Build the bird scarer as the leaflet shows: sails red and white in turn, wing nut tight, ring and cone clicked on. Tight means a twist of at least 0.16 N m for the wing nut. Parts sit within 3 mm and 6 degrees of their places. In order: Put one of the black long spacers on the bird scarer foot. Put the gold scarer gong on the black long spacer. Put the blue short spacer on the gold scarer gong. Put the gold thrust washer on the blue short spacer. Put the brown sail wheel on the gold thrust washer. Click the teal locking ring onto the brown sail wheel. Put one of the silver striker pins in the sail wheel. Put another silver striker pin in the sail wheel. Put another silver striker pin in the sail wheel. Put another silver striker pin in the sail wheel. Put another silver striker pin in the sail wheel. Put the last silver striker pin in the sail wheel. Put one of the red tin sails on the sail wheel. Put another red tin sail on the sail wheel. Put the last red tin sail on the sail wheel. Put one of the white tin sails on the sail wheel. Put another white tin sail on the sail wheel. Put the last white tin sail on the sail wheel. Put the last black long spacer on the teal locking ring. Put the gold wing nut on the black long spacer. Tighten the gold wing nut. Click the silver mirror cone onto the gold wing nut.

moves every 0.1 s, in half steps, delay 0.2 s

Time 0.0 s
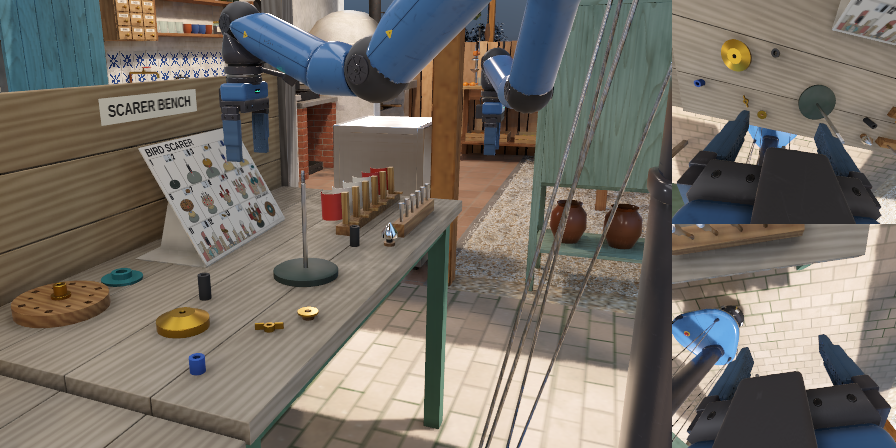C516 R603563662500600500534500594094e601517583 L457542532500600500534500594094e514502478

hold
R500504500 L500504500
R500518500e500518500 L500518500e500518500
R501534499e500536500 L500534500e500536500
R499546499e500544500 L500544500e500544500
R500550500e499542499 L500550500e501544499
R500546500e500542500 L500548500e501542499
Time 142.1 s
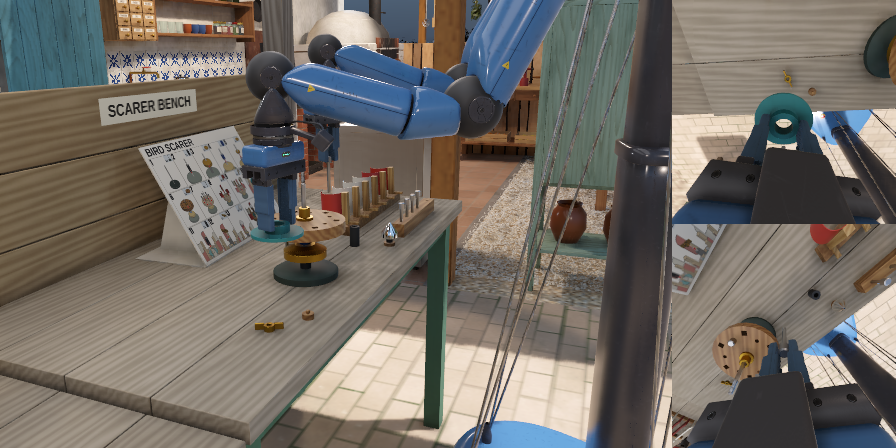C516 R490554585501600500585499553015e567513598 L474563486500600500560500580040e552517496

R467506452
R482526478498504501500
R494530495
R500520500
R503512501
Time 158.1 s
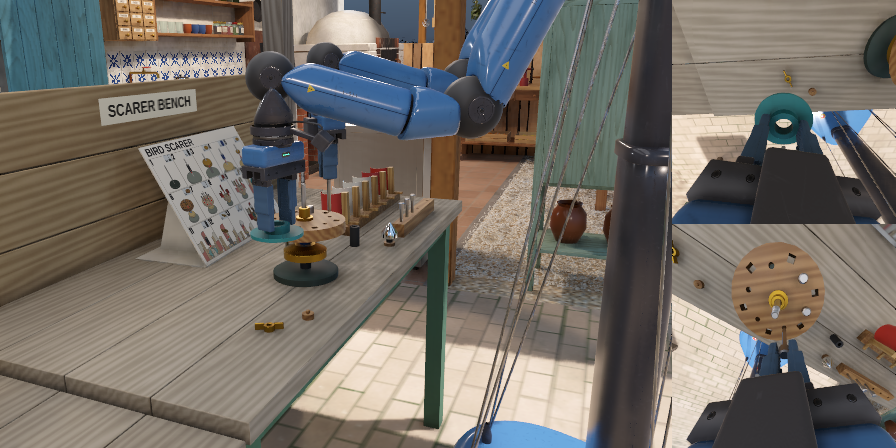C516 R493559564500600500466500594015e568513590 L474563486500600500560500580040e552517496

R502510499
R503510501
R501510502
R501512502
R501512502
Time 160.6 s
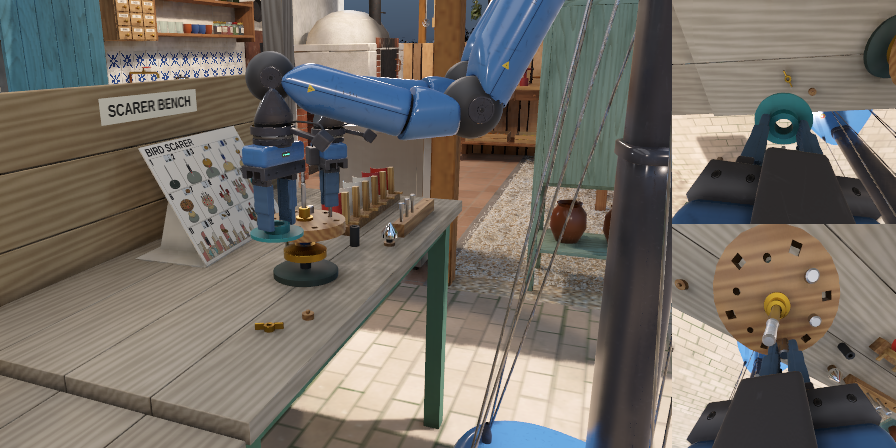C516 R494574564500600500466500594015e569514591 L474563486500600500560500580040e552517496

R500510500
R500510500
R500508500
R501506502
R501506502
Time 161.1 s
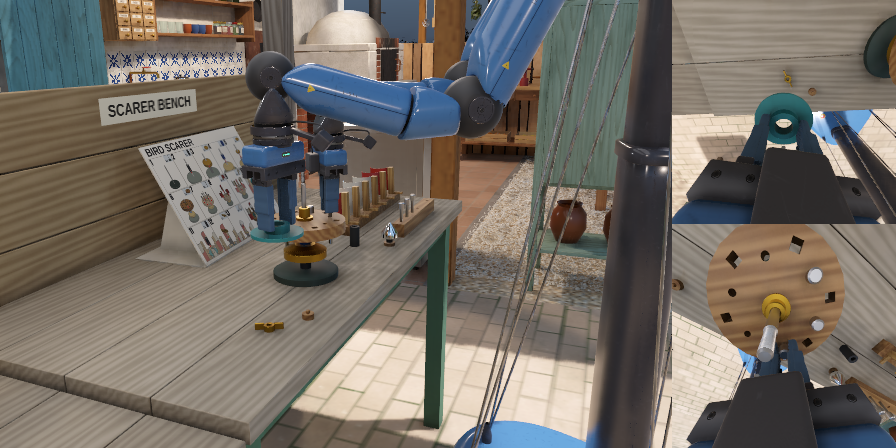C516 R494577564500600500466500594015e569513591 L474563486500600500560500580040e552517496

R503504501
R503502501
hold
hold
hold
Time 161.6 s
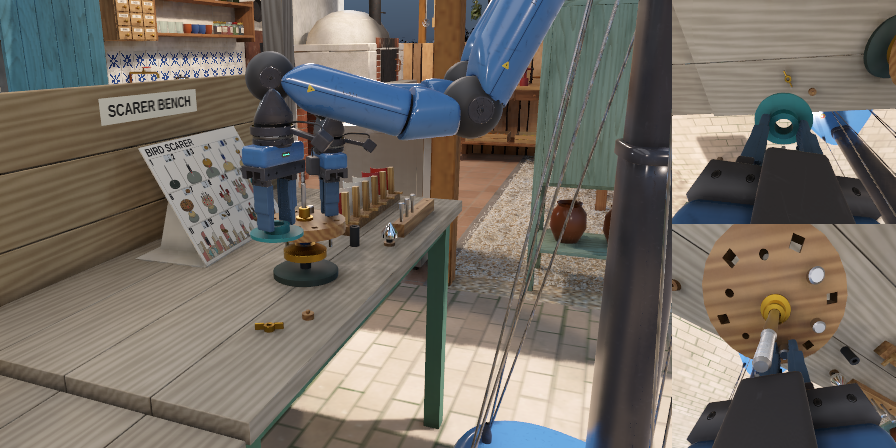C516 R494579564500600500466500594015e569513591 L473563486500600500560500580040e552517496

R503500501500500500514
hold
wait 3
R500498500
R498490501500500500506
R498478501
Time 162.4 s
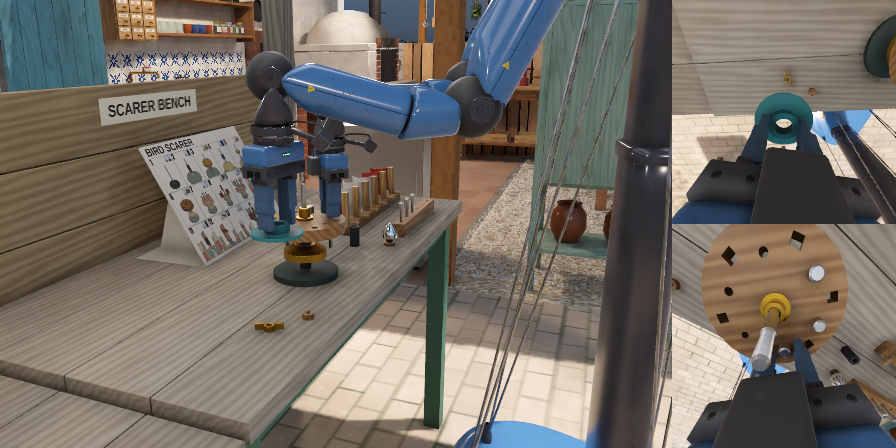C516 R494579564500600500466500594029e569514591 L474563486500600500560500580040e552517496

R499462503
R505446507
R516450520500504500500
R532474543500512500500
R543496562500518500500
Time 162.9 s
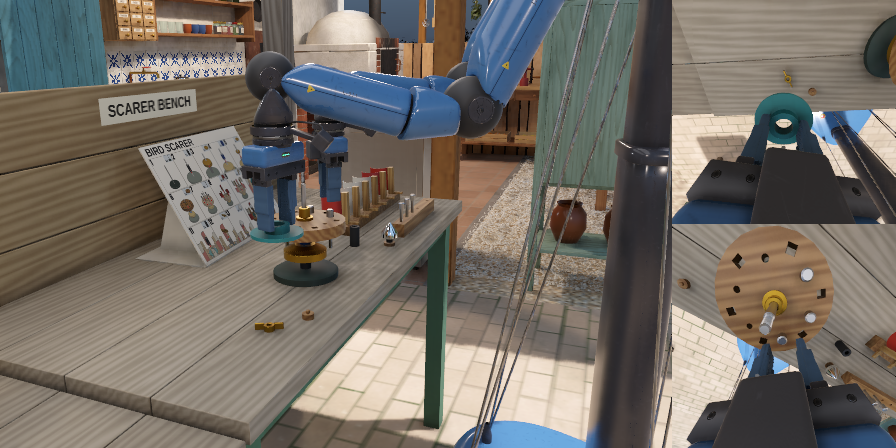C516 R495568566500600500467500594035e571515592 L473563486500600500560500580040e552517496

R550508575502520499500
R550510580502520499500
R551510577499520498500
R550508575500520500500
R550510575502520499500
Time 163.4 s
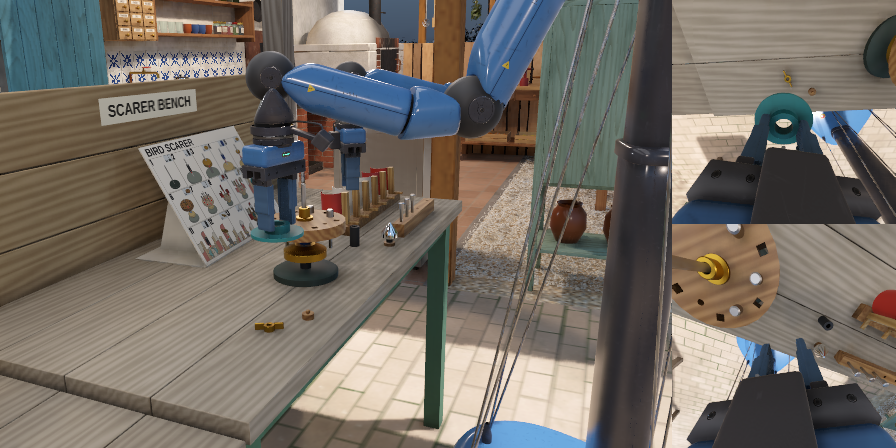C516 R508569586500600499485501599035e586522601 L474563487500600500560500580040e552517496

R549512578502520499500
R550510582500520500500
R551510584500520500500
R552510583502520499500
R551510581502520499500
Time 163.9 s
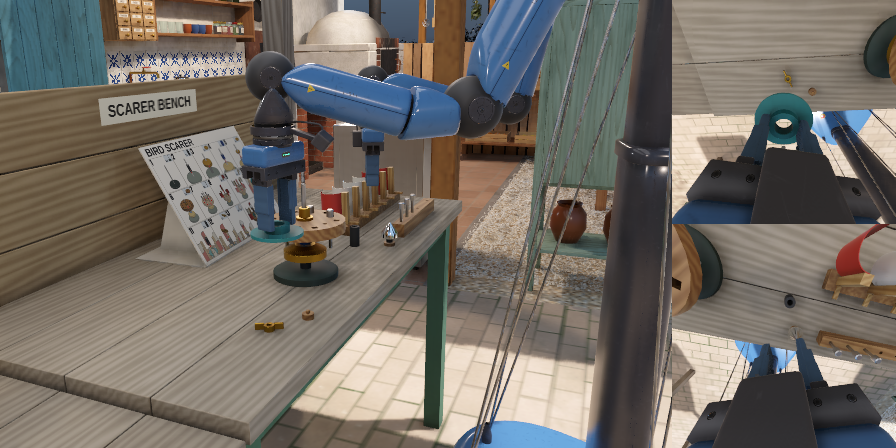C516 R521572609500600499504501600035e601526607 L474563486500600500560500580040e552517496

R551510581502520499500
R551512581502520499500
R550514582502520499500
R550512582502520499500
R551508581501520502500
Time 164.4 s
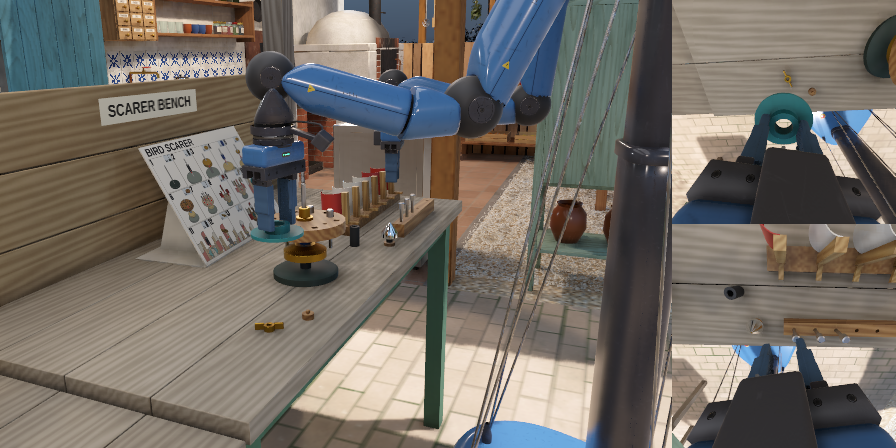C516 R535575632500600499524501597035e610527608 L474563486500600500560500580040e552517496

R550508575501518502500
R544516567502516499500
R532530553502512499500
R518542536502506499500
R508540522
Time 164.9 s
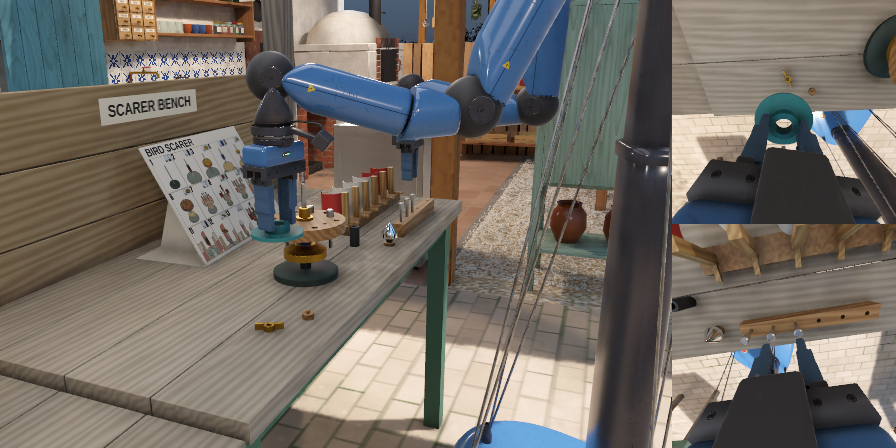C516 R547580652499600499539501592035e613527607 L474563486500600500560500580040e552517496

R504528509
R502516503
R504510502 L502498499
hold
hold
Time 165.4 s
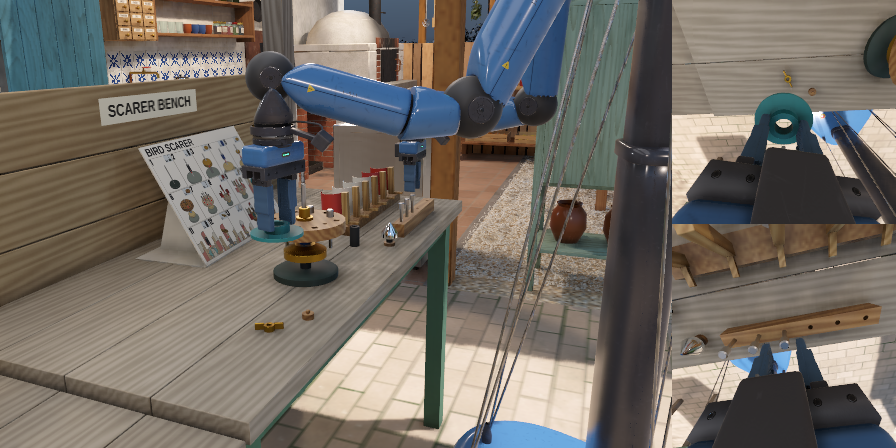C516 R549587655500600500540500592035e613527607 L474563486500600500560500580040e552517496

R500500500
hold
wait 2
R500504500
R502508499
R502512499
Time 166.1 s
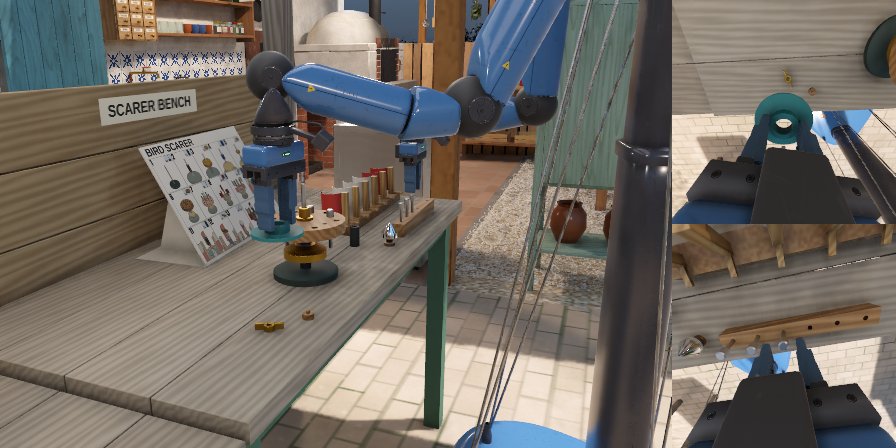C516 R549588655500600500540500592035e613527607 L474563486500600500560500580040e552517496

R502516499
R502516499
R502516499
R501512497
R499506498
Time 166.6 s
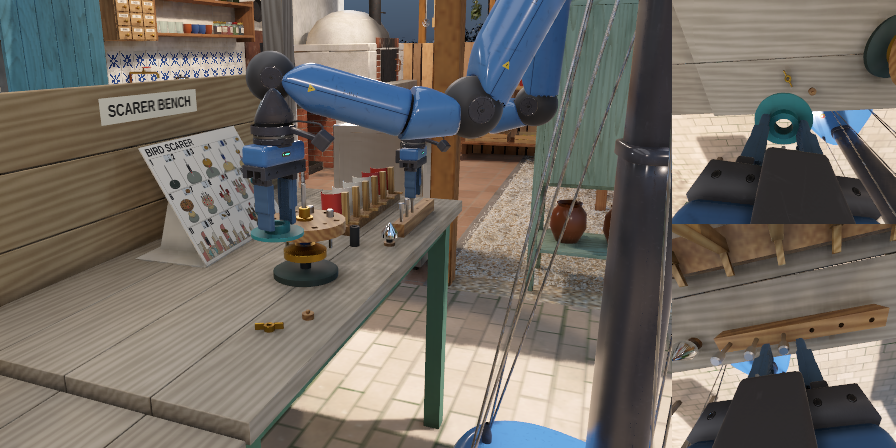C516 R549592654500600500540500592035e613527607 L474563486500600500560500580040e552517496

hold
R502500499
R502498499500500500473
hold
hold
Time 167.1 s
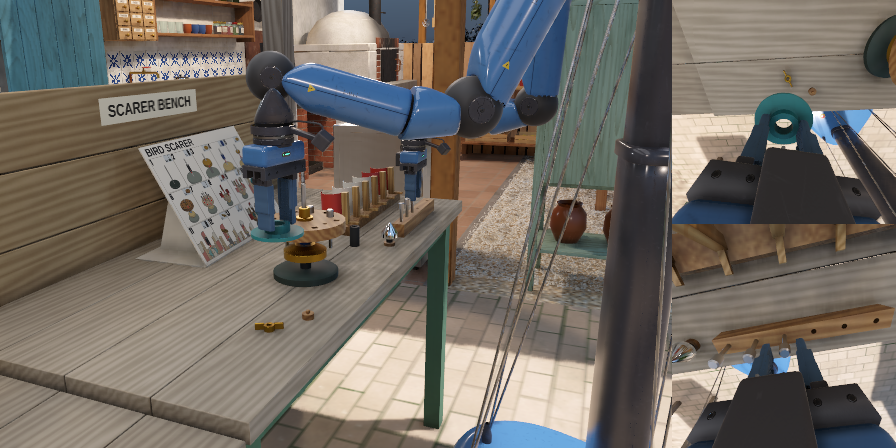C516 R549593654500600500540500592035e613527607 L474563486500600500560500580040e552517496

hold
hold
hold
hold
hold
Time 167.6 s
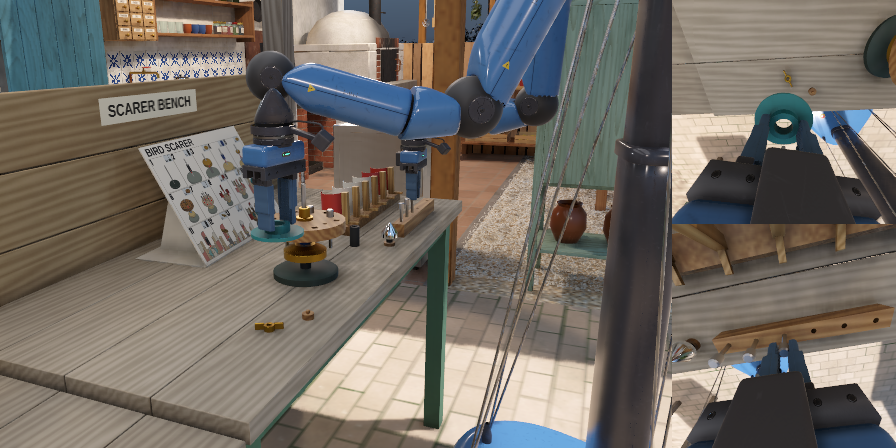C516 R549593654500600500540500592015e613527607 L474563486500600500560500580040e552517496

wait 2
R500486500
R499470498
R500452500
R500438500
R500424500
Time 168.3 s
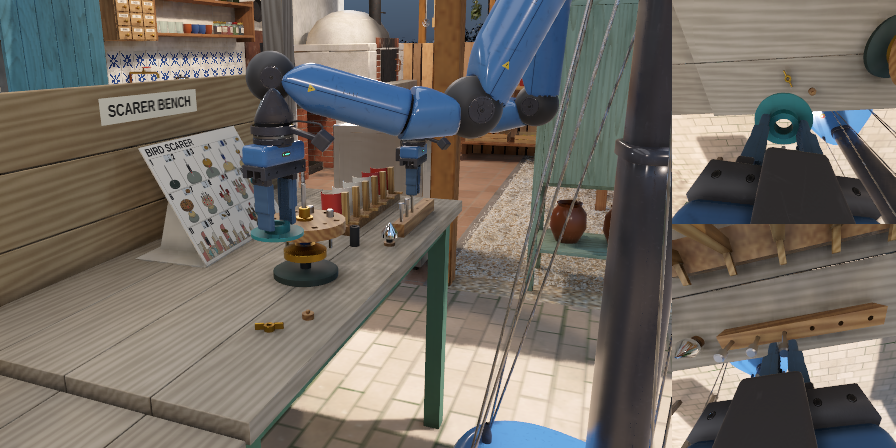C516 R549586654500600500540500592015e614527607 L474563486500600500560500580040e552517496

R499416496
R487426475500502500500
R475442449500504500500
R464464430499506498500
R457486420499506498500
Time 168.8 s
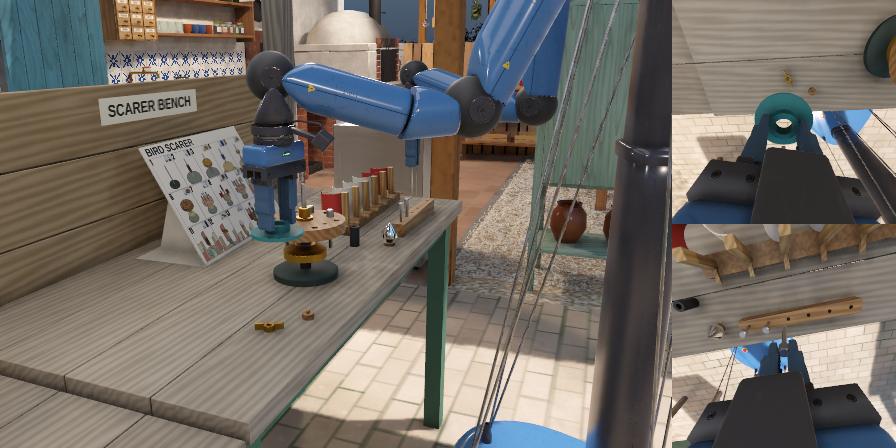C516 R546567648500600501541500591015e613527607 L474563486500600500560500580040e552517496

R456494416498506501500
R455494414498506501500
R454494413498506501500
R453496408498508501500
R452494407498508501500
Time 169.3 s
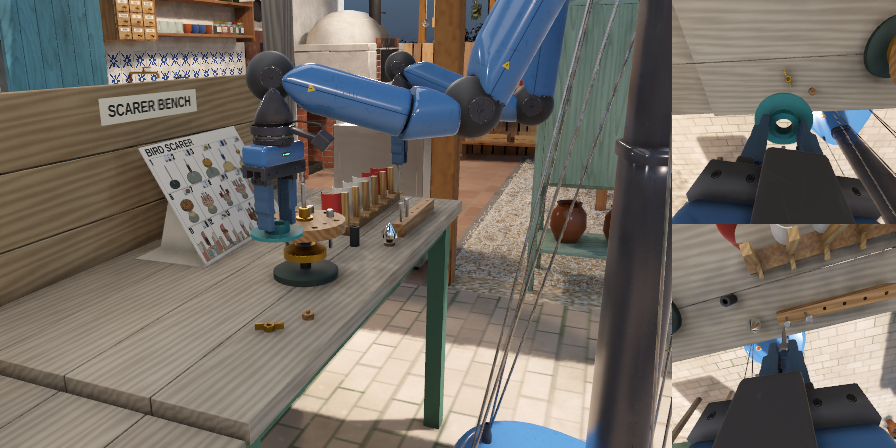C516 R535564625500600501547499588015e610527607 L474563486500600500560500580040e552517496

R450492410498506501500
R450490413497506499500
R450486413497506499500
R452482414500506500500
R454480415500508500500
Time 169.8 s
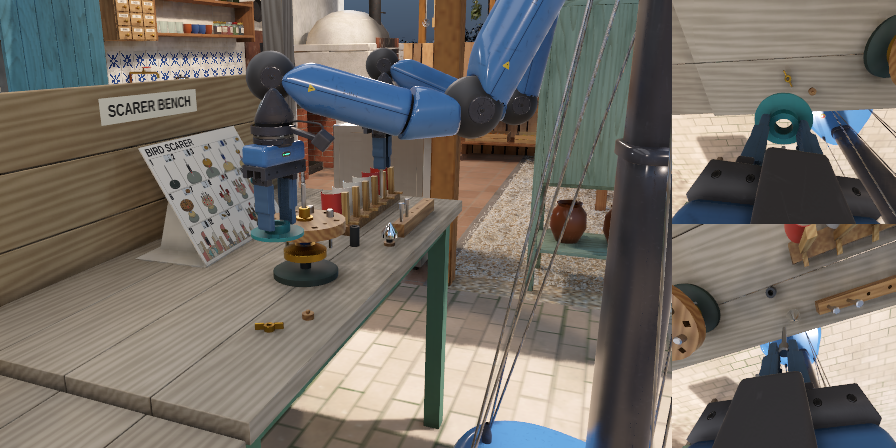C516 R522561600500600500552500585015e598525605 L474563486500600500560500580040e552517496

R454482415498508501500
R452484417498506501500
R449484419498506501500
R449484419498508501500
R453486421498506501500
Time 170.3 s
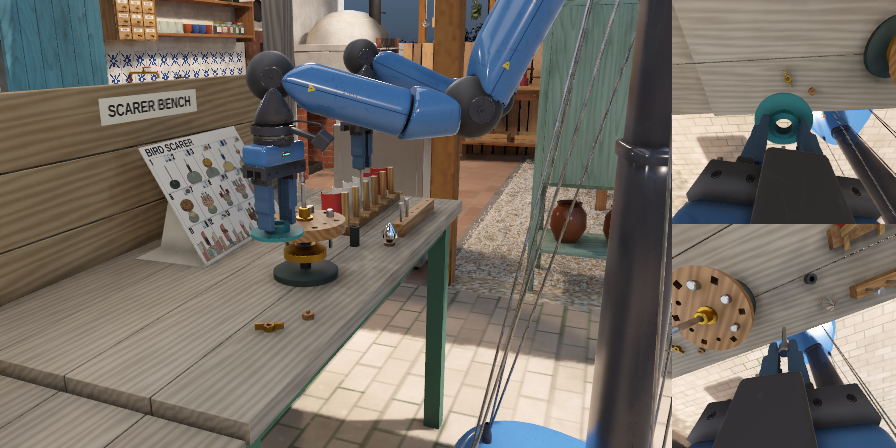C516 R509556577500600500558500581015e582521598 L474563486500600500560500580040e552517496

R454486423500506500500
R449486423500506500500
R444490427498506501500
R457504445
R473518468498502501500
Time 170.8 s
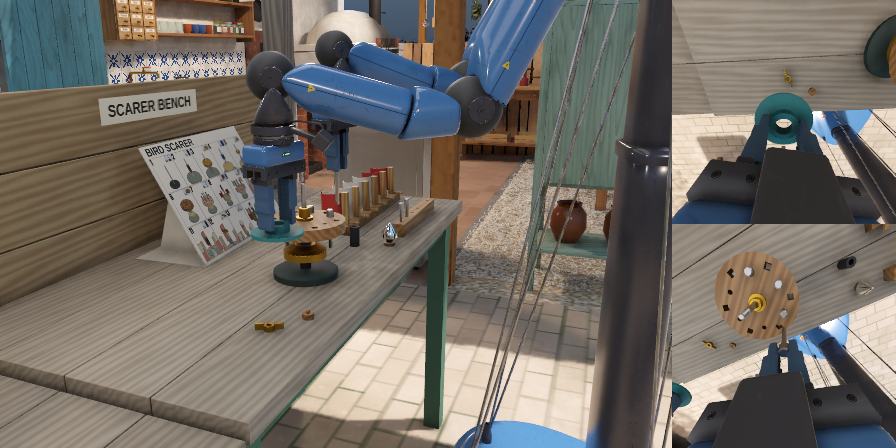C516 R495553555501600500563499578015e566511586 L474563486500600500560500580040e552517496

R488524486
R497518499
R501512502
R503508501
hold
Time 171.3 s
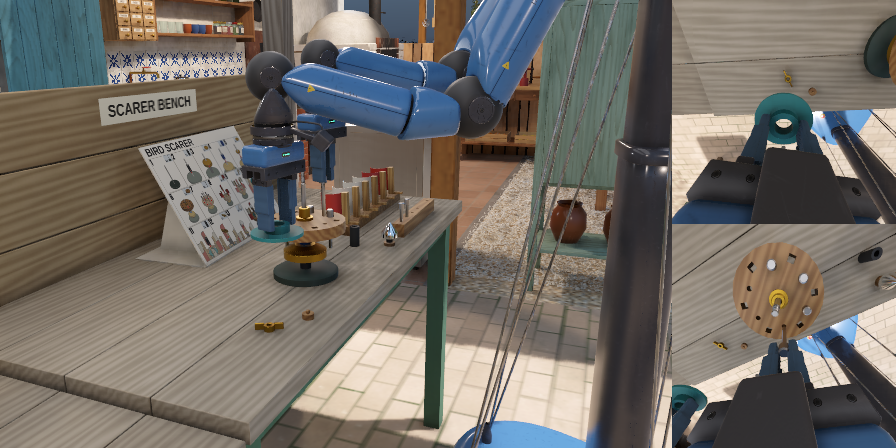C516 R491558550500600500564500577015e563508584 L474563486500600500560500580040e552517496

hold
hold
hold
R500500500
R499502498
R501506497
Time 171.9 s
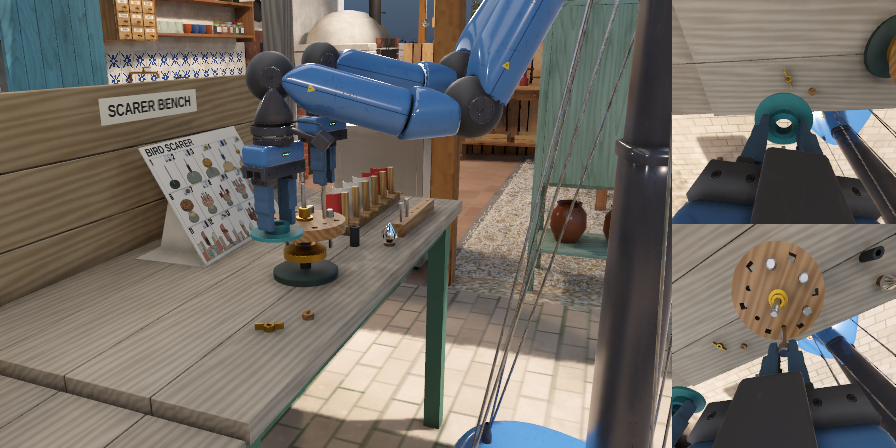C516 R491559550500600500564500577015e563508584 L474563486500600500560500580040e552517496

R501510497
R502512499
R503512501
R503512501
R501510502
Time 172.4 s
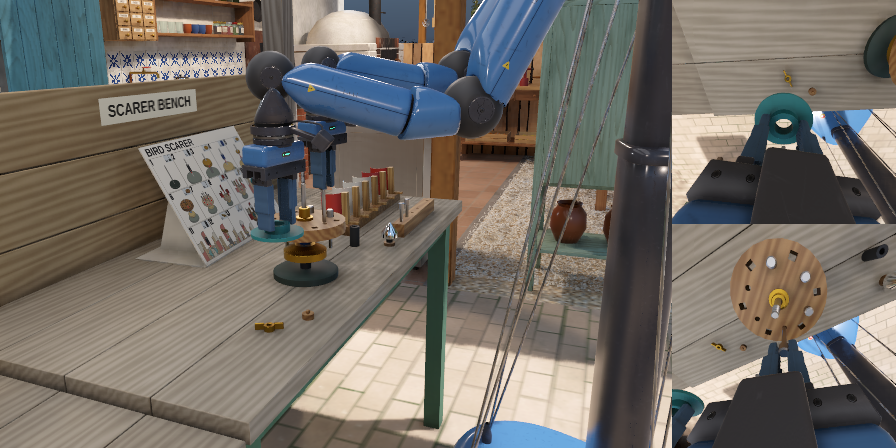C516 R491561550500600500564500577015e564508583 L474563486500600500560500580040e552517496

R501508502
R501510502
R500510500
R500510500
R500510500
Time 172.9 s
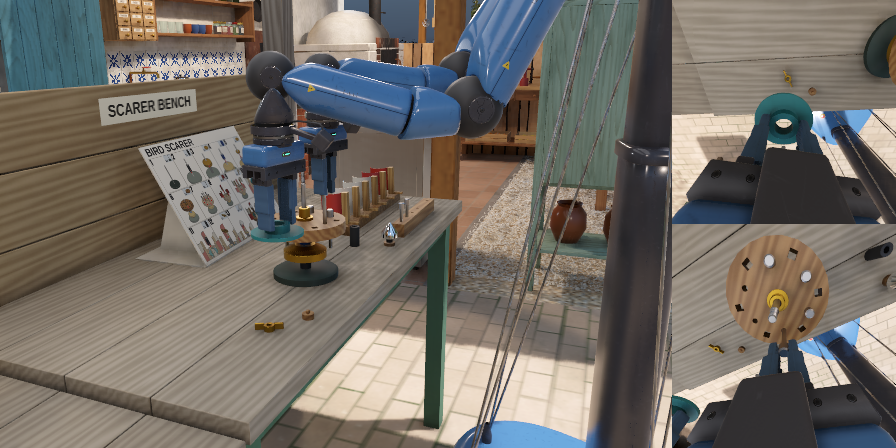C516 R491565550500600500564500577015e564508584 L474563486500600500560500580040e552517496

R502510499
R503510501
R503510501
R501510502
R501508502
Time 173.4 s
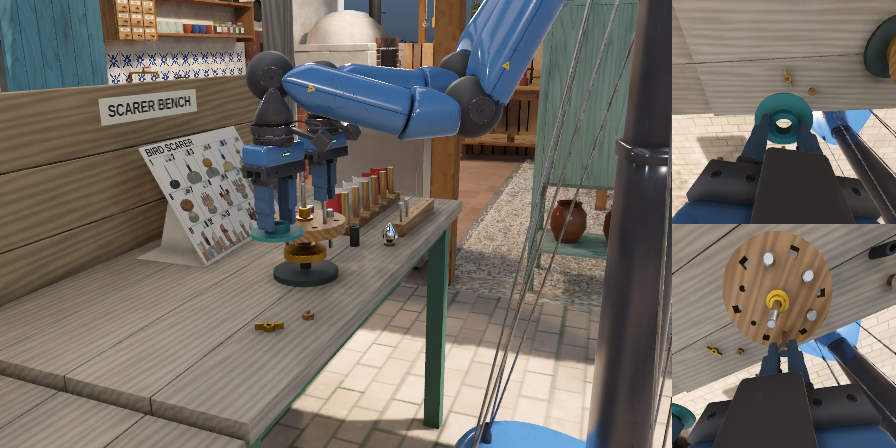C516 R492568550500600500564500577015e564509584 L474563486500600500560500580040e552517496

R501508502
R501510502
R502510499
R502510499
R500510500
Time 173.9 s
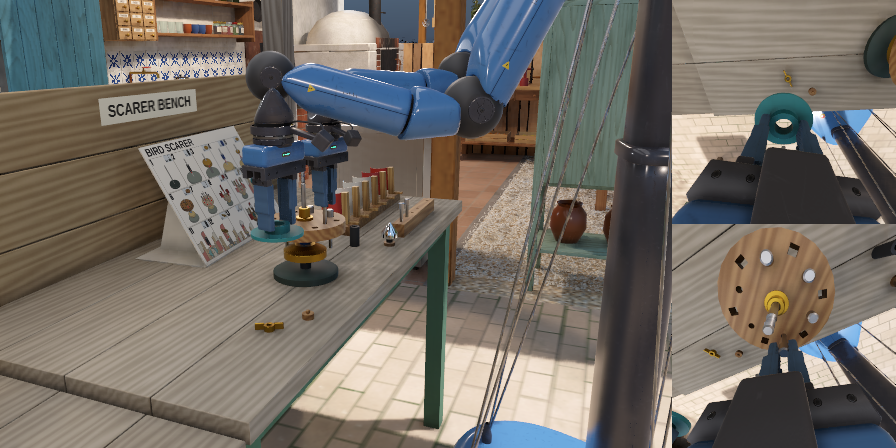C516 R492571550500600500564500577015e564509584 L474563486500600500560500580040e552517496

R500510500
R500510500
R500510500
R500510500
R500510500
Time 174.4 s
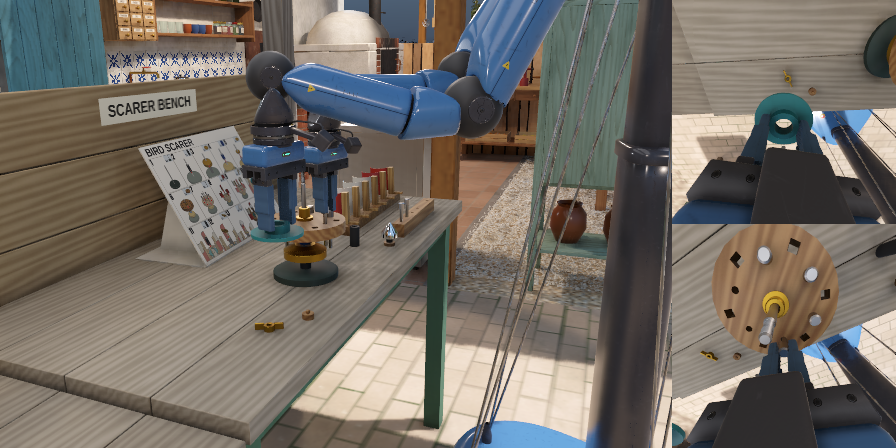C516 R492574550500600500564500577015e564508584 L474563486500600500560500580040e552517496

R500508500
R500510500
R500510500
R500508500
R500508500
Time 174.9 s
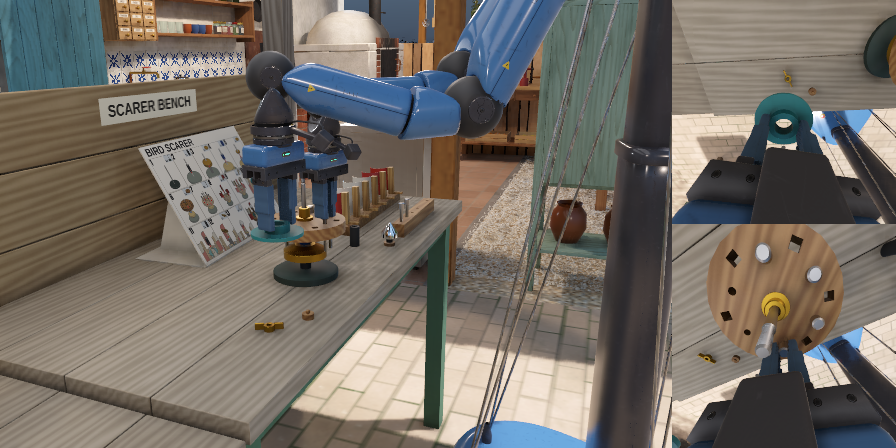C516 R492577550500600500564500577015e563508583 L474563486500600500560500580040e552517496

R500506500
R498502501
R500500500
R500500500
hold
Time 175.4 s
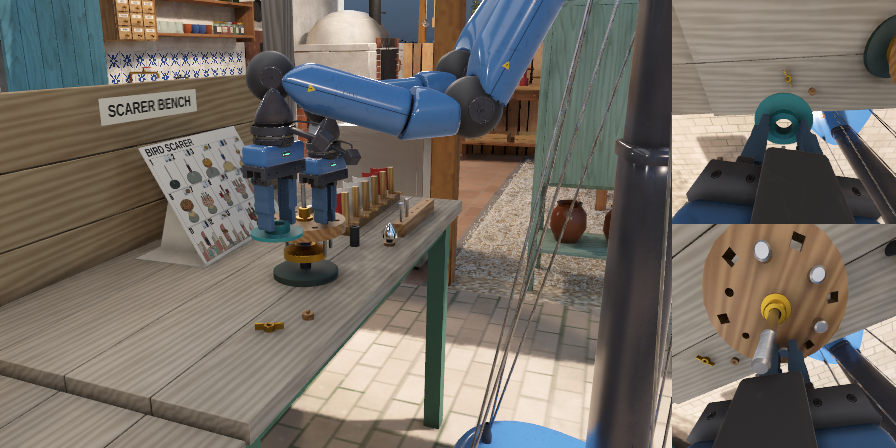C516 R491579550500600500564500577015e563508583 L474563486500600500560500580040e552517496

hold
R500500500500502500515
R500500500500502500513
hold
hold
hold
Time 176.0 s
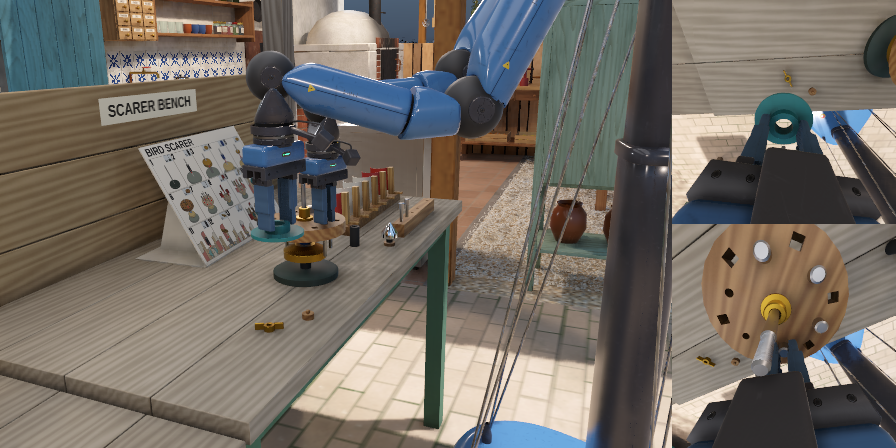C516 R491579550500600500565500576015e563507583 L474563486500600500560500580040e552517496

hold
R503496501500498500507
R503486501
R500472500
R501454504
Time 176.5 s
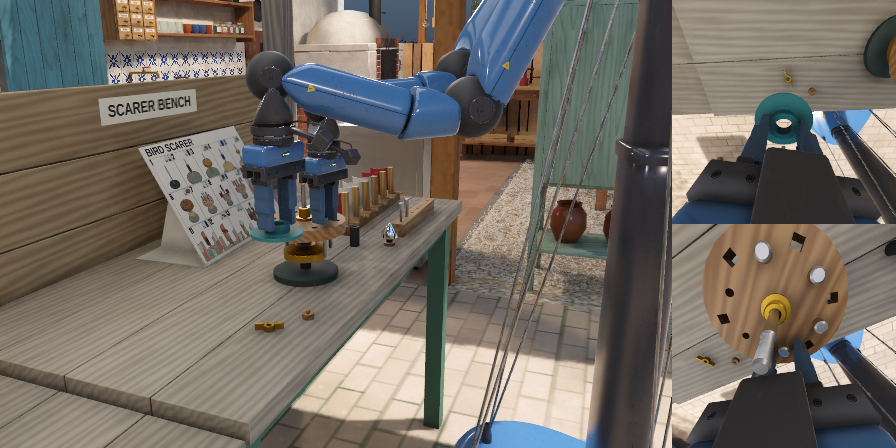C516 R491578550500600500564500577028e563508583 L474563486500600500560500580040e552517496

R506446515
R522462543500498500500
R541484569502494499500
R548500583502492499500
R549508585500492500500
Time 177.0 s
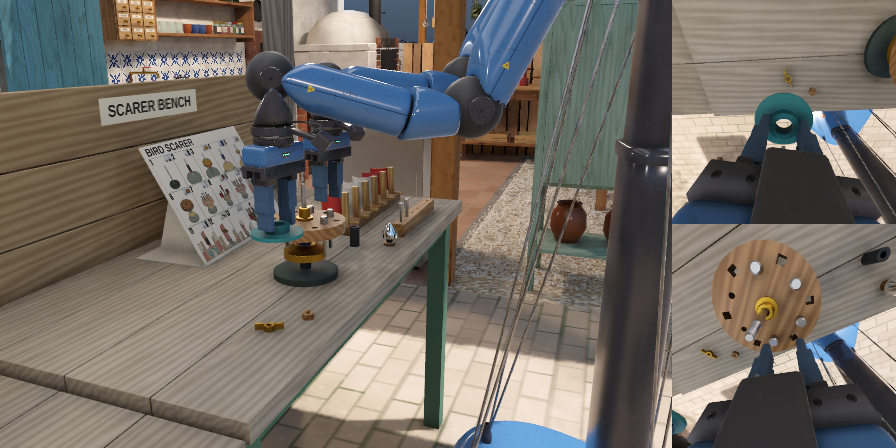C516 R496568559500600500562500578035e570514589 L474563486500600500560500580040e552517496

R550510582500492500500
R550508580502492499500
R551510577502494499500
R550512575500494500500
R548512576500492500500
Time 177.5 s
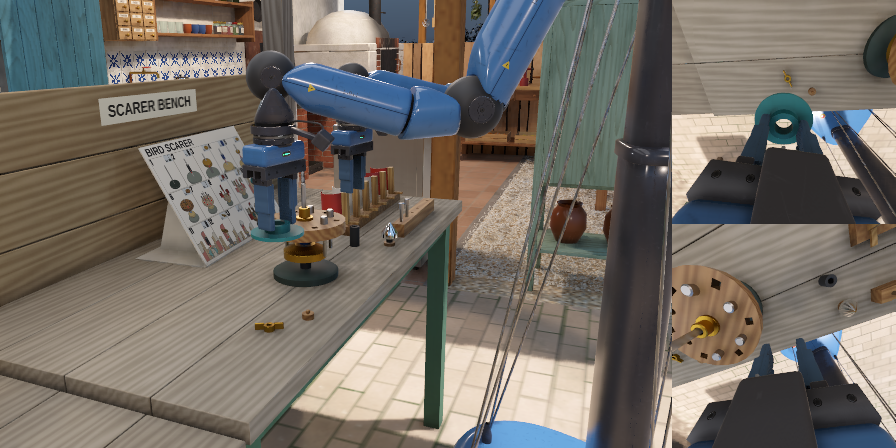C516 R509570582500600500556500583035e586522600 L474563486500600500560500580040e552517496

R549508578502492499500
R550506580502492499500
R550504580502492499500
R547506579502494499500
R545510579500494500500
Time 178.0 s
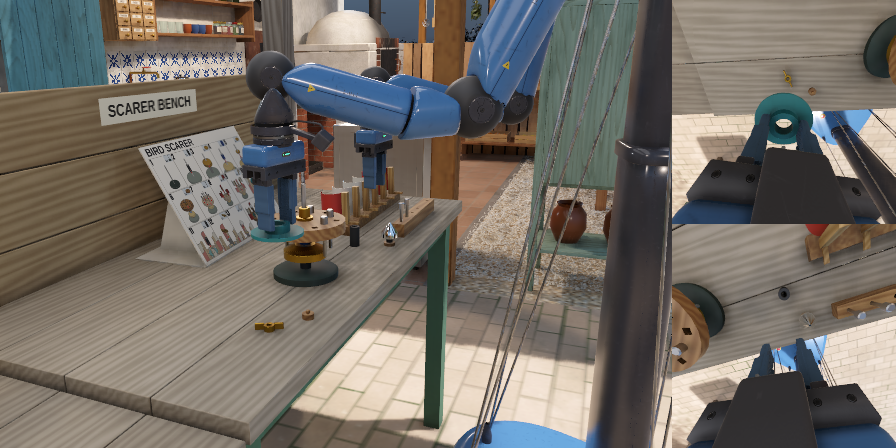C516 R522572604500600500550500587035e601526606 L474563486500600500560500580040e552517496

R544508577500492500500
R542506575502492499500
R545508579503494501500
R545512583503494501500
R547520579502492499500
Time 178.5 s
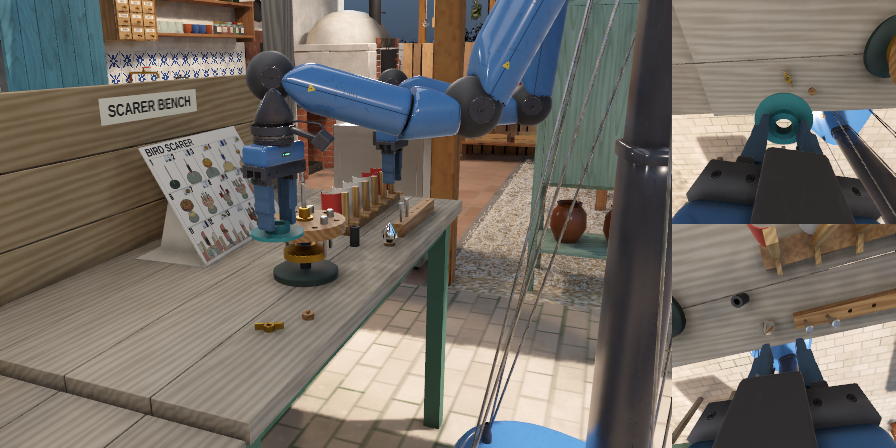C516 R534574626500600499544501590035e611527607 L474563486500600500560500580040e552517496

R543528570502494499500
R530540547502496499500
R515546526
R506538513
R502524506
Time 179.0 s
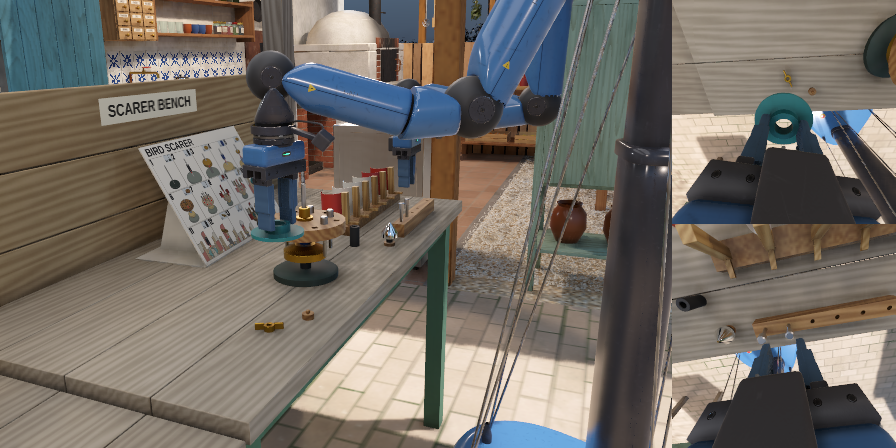C516 R544583642500600499539500592035e615527606 L474563486500600500560500580040e552517496

R502512503
R503506501
hold
hold
hold
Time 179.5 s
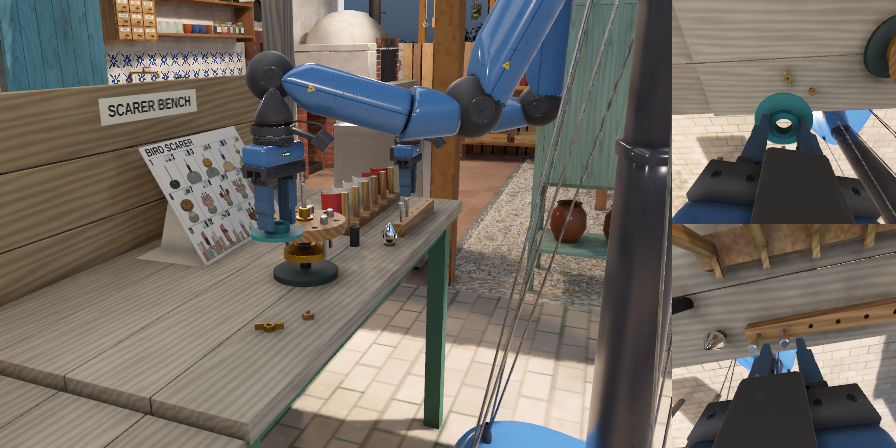C516 R544587643500600500539500592035e615527606 L474563486500600500560500580040e552517496

R498502501
R498506501
R501510502
R501510502
R501512502
R500516500
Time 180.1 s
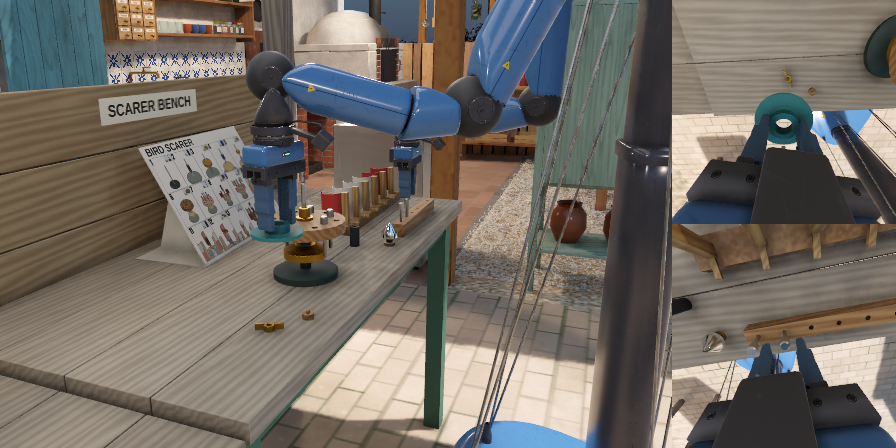C516 R544589643500600500539500592035e615527606 L474563486500600500560500580040e552517496

R500514500
R500510500
R500506500
R500504500
hold
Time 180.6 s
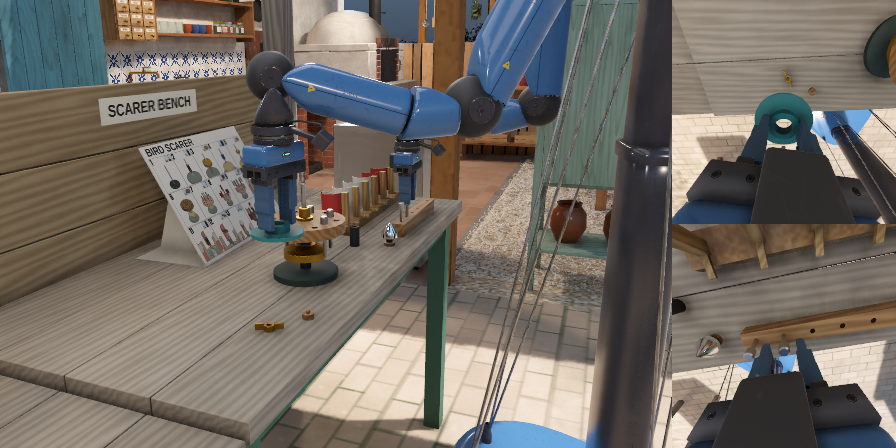C516 R544592643500600500539500592035e615527606 L474563486500600500560500580040e552517496

hold
R500500500500500500473
hold
hold
hold
hold
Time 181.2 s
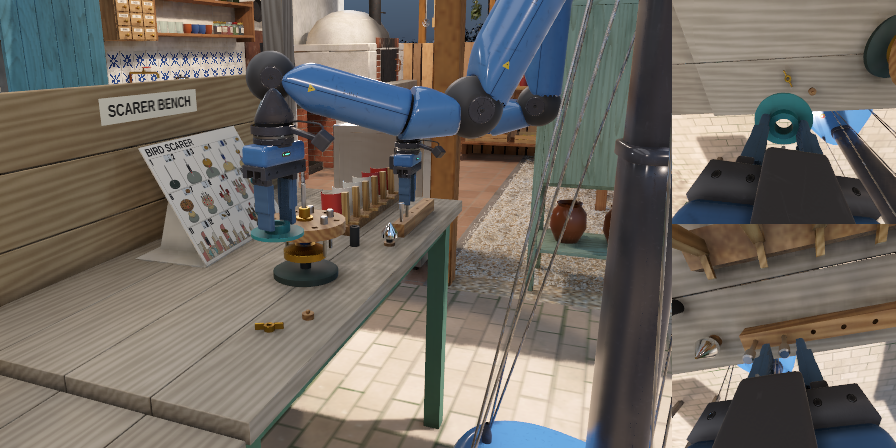C516 R544593643500600500539500592023e615527606 L474563486500600500560500580040e552517496

hold
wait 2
R500484500
R500468500
R501454497
R501442497
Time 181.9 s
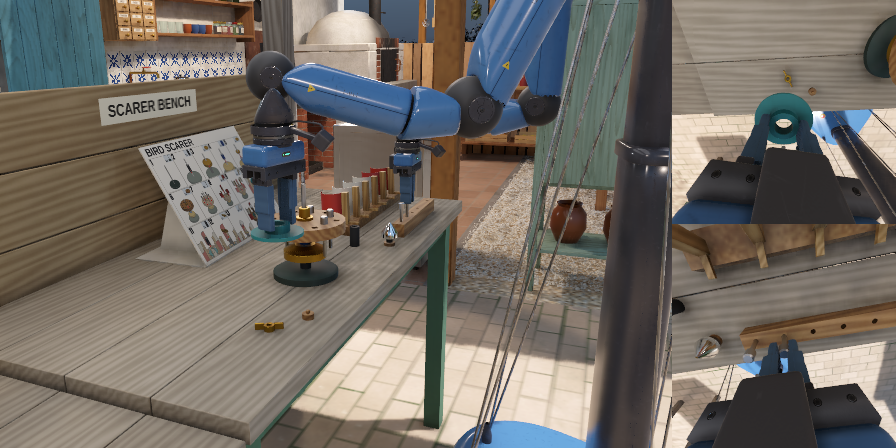C516 R544590643500600500539500592015e615527606 L474563486500600500560500580040e552517496

R502424499
R499410498
R491416484500496500500
R479434466500488500500
R466460443499482498500
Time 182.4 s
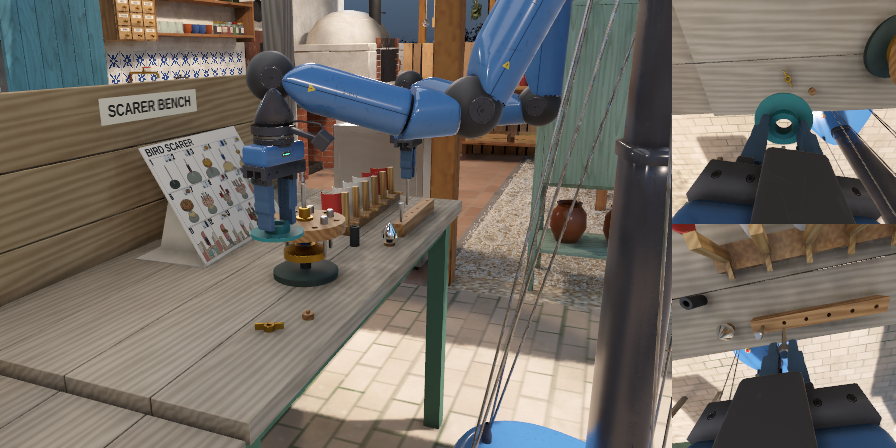C516 R544571642500600500539500592015e614527606 L474563486500600500560500580040e552517496

R459486426499478498500
R453496418498476501500
R449496416498476501500
R449496416498476501500
R453496418498476501500
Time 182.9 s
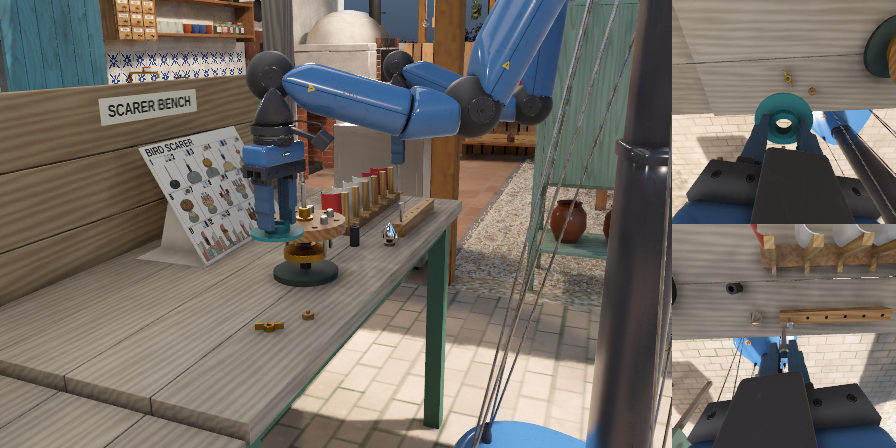C516 R534563624500600501521499598015e608527608 L474563486500600500560500580040e552517496

R454494420498476501500
R456492419498476501500
R454488420500476500500
R453486425500474500500
R456486426497474499500
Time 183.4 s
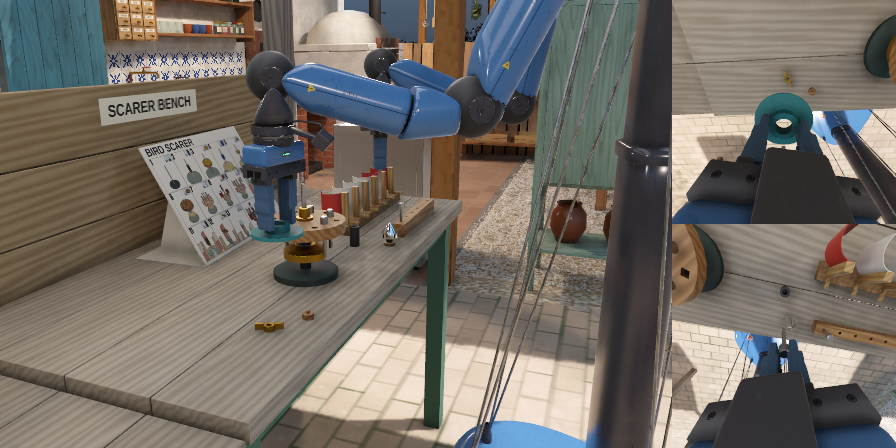C516 R521562601500600501498499600015e596525605 L474563486500600500560500580040e552517496

R458486422498476501500
R457486420498476501500
R456488419498476501500
R458488418500476500500
R459486419500476500500
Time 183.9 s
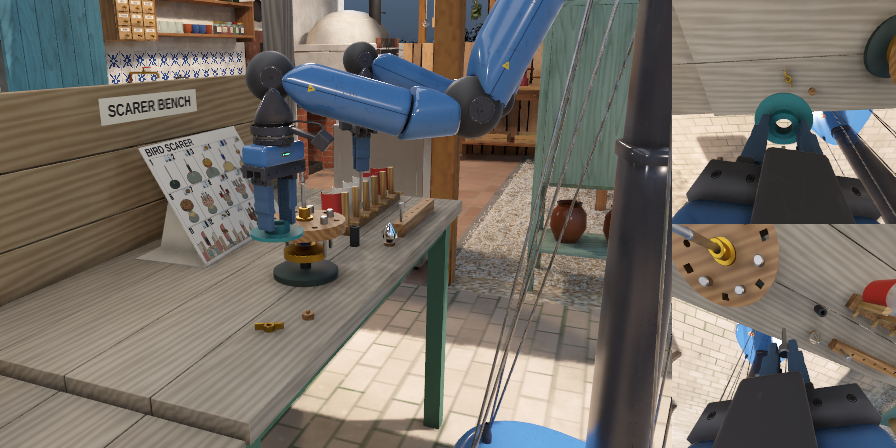C516 R509558579500600500474500597015e582520597 L474563486500600500560500580040e552517496

R459484424498474501500
R458484432498474501500
R450486438498476501500
R436488440498478501500
R425490447500478500500
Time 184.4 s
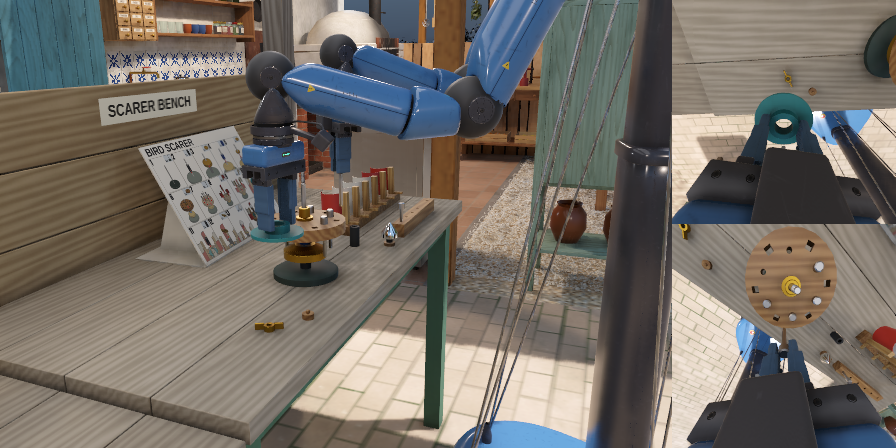C516 R497554557500600500451500587015e567511587 L474563486500600500560500580040e552517496

R422492457500478500500
R442508472498484501500
R468524488499492503500
R486526497499496503500
R496518501
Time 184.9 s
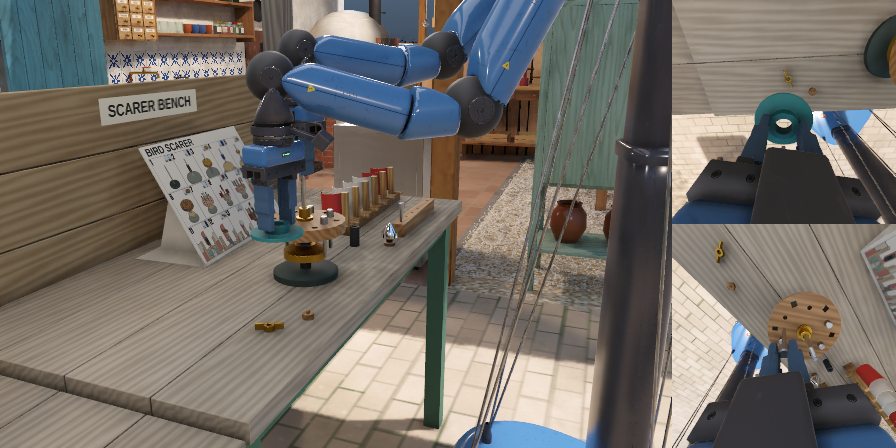C516 R479555545501600500436500577015e552496578 L473563486500600500560500580040e552518496

R501512502
R500506500
hold
R500500500
hold
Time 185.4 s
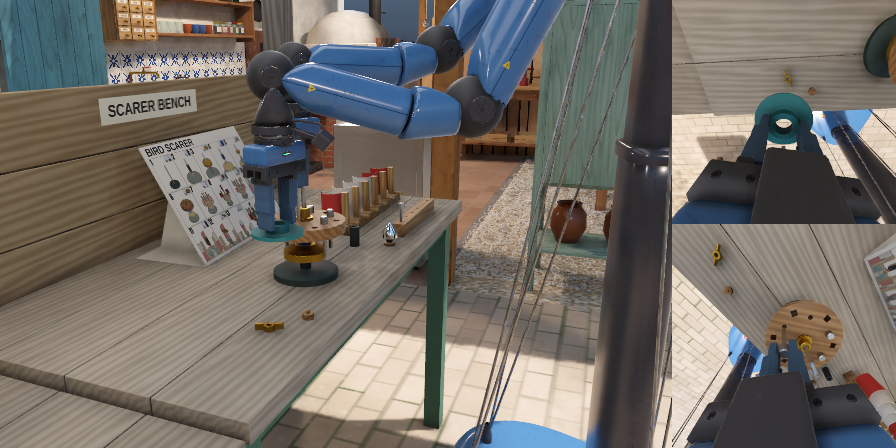C516 R478559545500600500436500576015e551495578 L474563486500600500560500580040e552517496

hold
hold
R501502502
R502504503
R502504503
